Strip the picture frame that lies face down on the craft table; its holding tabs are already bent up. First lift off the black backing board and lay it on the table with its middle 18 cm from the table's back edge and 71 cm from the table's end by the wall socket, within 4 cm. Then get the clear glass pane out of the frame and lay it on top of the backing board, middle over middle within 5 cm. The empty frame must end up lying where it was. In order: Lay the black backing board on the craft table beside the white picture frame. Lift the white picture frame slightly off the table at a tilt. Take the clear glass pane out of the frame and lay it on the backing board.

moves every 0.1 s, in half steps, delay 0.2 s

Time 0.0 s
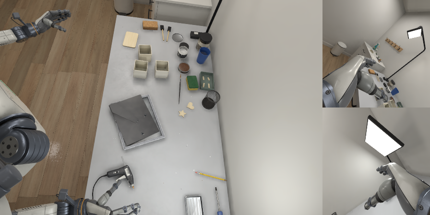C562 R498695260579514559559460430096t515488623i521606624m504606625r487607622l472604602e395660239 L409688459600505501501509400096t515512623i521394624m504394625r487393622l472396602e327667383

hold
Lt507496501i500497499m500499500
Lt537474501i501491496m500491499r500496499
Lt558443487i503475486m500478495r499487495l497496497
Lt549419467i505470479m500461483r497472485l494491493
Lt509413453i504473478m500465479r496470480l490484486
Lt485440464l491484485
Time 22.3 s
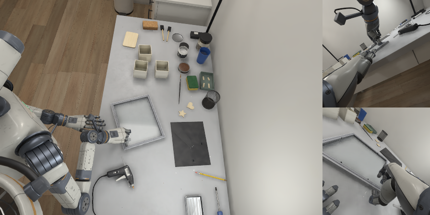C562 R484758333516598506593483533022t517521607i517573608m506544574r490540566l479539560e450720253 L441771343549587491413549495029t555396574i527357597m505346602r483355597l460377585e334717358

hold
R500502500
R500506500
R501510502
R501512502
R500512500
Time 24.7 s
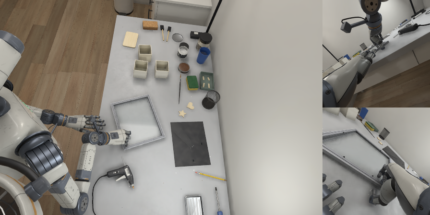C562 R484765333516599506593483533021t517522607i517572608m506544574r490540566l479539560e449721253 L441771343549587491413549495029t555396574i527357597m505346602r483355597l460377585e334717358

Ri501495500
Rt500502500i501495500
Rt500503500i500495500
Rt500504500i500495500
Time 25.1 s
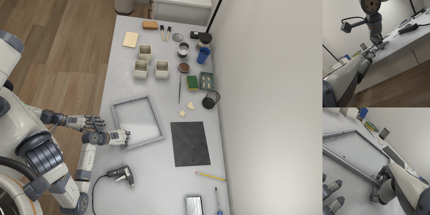C562 R484765333516599506593483533013t517526607i518565608m506544574r490540566l479539560e449721253 L441771343549587491413549495029t555396574i527357597m505346602r483355597l460377585e334717358

Rt500504500i500500499
Rt500504500
Rt500504500i500502500
hold
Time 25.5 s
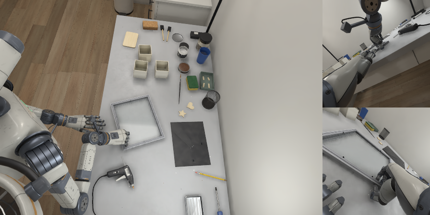C562 R484765333516599506593483533007t517530607i518561608m506544574r490540566l479539560e449721253 L441771343549587491413549495029t555396574i527357597m505346602r483355597l460377585e334717358

Rt500503499
Rt500501498i500497499m500500499l500500499
Rt501505497i501493497m500500497r500500497l500500498
Rt502509495i502490495l501500497
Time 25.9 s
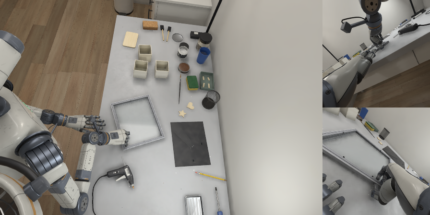C562 R484765333516599506593483533004t517534607i518562608m506544574r490540566l479539560e449721253 L441771343549587491413549495029t555396574i527357597m505346602r483355597l460377585e334717358

Rt502510494i502490494m500500497r500500497
Rt501512494i502489494m500500497r500500497l501501497
Rm500500497r500500497
Rm500500497r500500497l500500498
Rm500500497r500501497l500500498
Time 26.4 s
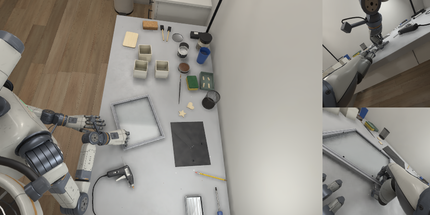C562 R484765333516599506593483533002t518535605i518560607m506544570r490540562l479539556e449721253 L441771343549587491413549495029t555396574i527357597m505346602r483355597l460377585e334717358

R500496500501500502500
R500488500498500504500m500500497r500501497l500501498
R502478499497500507500
R503468501496500512500
